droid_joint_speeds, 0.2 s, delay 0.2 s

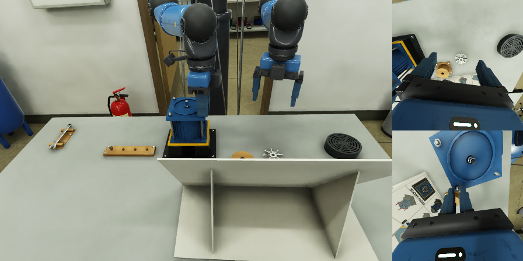R joints -23 19 81 0 -100 -55, 515 -29 172, 0 0 -100, -98 21 0, 15. L joints -7 5 101 0 -105 -13, 460 171 169, 0 0 -100, 34 94 0, 94. Torso joints 840. Camera 1042 -4 525, -78 -7 -63, -5 100 -6

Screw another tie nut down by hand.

[-0.02, -0.01, 0.03, 0.00, -0.02, -0.95, 0.84, 0.00, 0.00, 0.00, 0.00, 0.00, 0.00, 0.00, 0.000]
